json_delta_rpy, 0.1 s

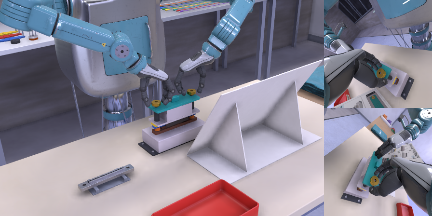R 419 -74 163, 1 -1 -100, 24 97 0, 39, tips 15 20 124, 24 73 125, 6 74 125. L 417 67 163, -1 -1 -100, 43 90 -1, 39, tips 15 -19 125, 24 -74 126, 6 -73 125. Base. Camera 1396 -706 713, -75 50 -44, 57 82 -3

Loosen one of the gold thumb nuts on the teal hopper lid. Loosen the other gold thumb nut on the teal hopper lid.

{"right": {"position": {"x": -0.6, "y": 0.0, "z": -0.1}, "rotation": {"roll": -0.1, "pitch": 0.2, "yaw": -5.3}, "grip": 0.41}, "left": {"rotation": {"roll": 0.1, "pitch": -0.1, "yaw": -5.4}}}
